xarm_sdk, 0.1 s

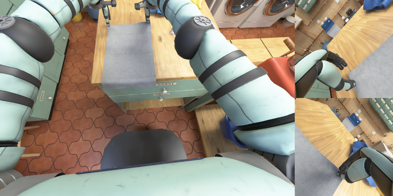R 796 -74 850, 5 1 -100, 100 8 5, 0, tips 12 34 103, 14 48 105, 3 46 104. L 792 138 856, 1 0 -100, -100 -3 -1, 38, tips 13 -15 105, 18 -65 105, 3 -67 105. Base. Head -6 54. Camera 200 -7 1219, 34 -6 -94, -10 -100 3
right.set_servo_cartesian([796.2, -74.0, 850.3, 176.9, -0.1, 94.4])
right.set_gripper_position(3)
right.move_thumb(11.7, 34.3, 103.2)
right.move_index(13.7, 48.3, 105.0)
right.move_middle(3.4, 46.2, 104.4)
left.set_servo_cartesian([792.1, 138.1, 856.1, -179.2, -0.2, -88.3])
left.set_gripper_position(404)
left.move_thumb(12.7, -15.0, 104.7)
left.move_index(17.6, -65.3, 105.3)
left.move_middle(3.3, -66.6, 105.1)
base.move(0.0, 0.0, 0.0)
head.move(-5.7, 54.4)

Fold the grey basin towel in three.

right.set_servo_cartesian([796.3, -74.1, 850.2, 176.9, -0.1, 94.4])
right.set_gripper_position(0)
right.move_thumb(15.8, 55.1, 93.3)
right.move_index(16.4, 32.6, 98.3)
right.move_middle(3.9, 41.2, 101.7)
left.set_servo_cartesian([797.7, 135.8, 849.9, -179.7, -0.1, -89.3])
left.set_gripper_position(324)
left.move_thumb(12.5, -18.1, 104.7)
left.move_index(17.6, -61.2, 105.3)
left.move_middle(3.3, -61.7, 105.1)
